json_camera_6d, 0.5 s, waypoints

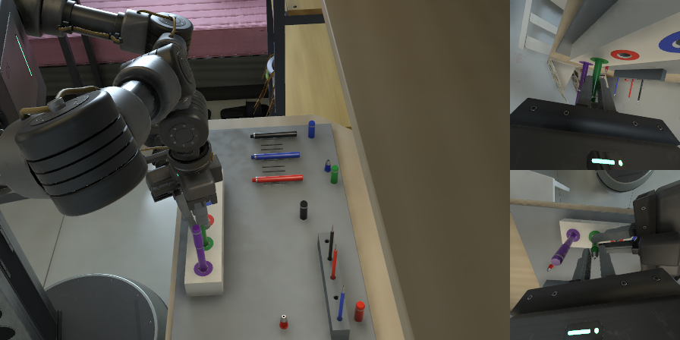R -95 75 945, 4 72 69, -33 -65 69, 16. L -100 98 980, 42 88 -23, 89 -34 30, 12. Base. Camera 1742, -4 -72 -70
{"right": {"position": [-0.095, 0.075, 0.945], "rotation": [-0.943, 0.259, -0.210, -0.331, -0.646, 0.688], "gripper": 0.016}, "left": {"position": [-0.100, 0.098, 0.980], "rotation": [-0.183, 0.332, 0.926, 0.890, -0.344, 0.299], "gripper": 0.012}, "base": [0.000, 0.000, 0.000]}

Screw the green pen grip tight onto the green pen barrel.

{"right": {"position": [-0.095, 0.075, 0.945], "rotation": [-0.458, 0.635, -0.623, -0.888, -0.291, 0.356], "gripper": 0.024}, "left": {"position": [-0.100, 0.097, 0.980], "rotation": [-0.183, 0.332, 0.925, 0.890, -0.343, 0.299], "gripper": 0.000}, "base": [0.000, 0.000, 0.000]}
